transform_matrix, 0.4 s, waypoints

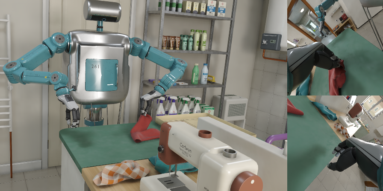R 464 -249 957, 0 0 -100, 96 29 0, 36, tips 15 22 124, 21 72 126, 4 72 126. L 387 164 964, 3 -17 -98, -18 97 -17, 0, tips 14 -41 125, 22 -48 125, 2 -48 125. Base. Camera 1829 -558 1417, -88 43 -21, 43 90 7
right matrix: -0.288 0.958 0.000 0.464 0.958 0.288 0.001 -0.249 0.001 0.001 -1.000 0.957; gripper: 0.036; thumb: 0.015 0.022 0.124; index: 0.021 0.072 0.126; middle: 0.004 0.072 0.126
left matrix: -0.983 -0.181 0.029 0.387 -0.183 0.968 -0.170 0.164 0.002 -0.173 -0.985 0.964; gripper: 0.000; thumb: 0.014 -0.041 0.125; index: 0.022 -0.048 0.125; middle: 0.002 -0.048 0.125
base: 0.000 0.000 0.000

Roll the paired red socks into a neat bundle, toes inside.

right matrix: -0.288 0.958 0.000 0.463 0.958 0.288 0.001 -0.249 0.001 0.001 -1.000 0.958; gripper: 0.035; thumb: 0.015 0.021 0.125; middle: 0.004 0.072 0.125
left matrix: -0.985 -0.171 0.036 0.382 -0.174 0.965 -0.197 0.149 -0.001 -0.200 -0.980 0.983; thumb: 0.019 -0.075 0.108; index: 0.018 -0.026 0.113; middle: 0.005 -0.039 0.120
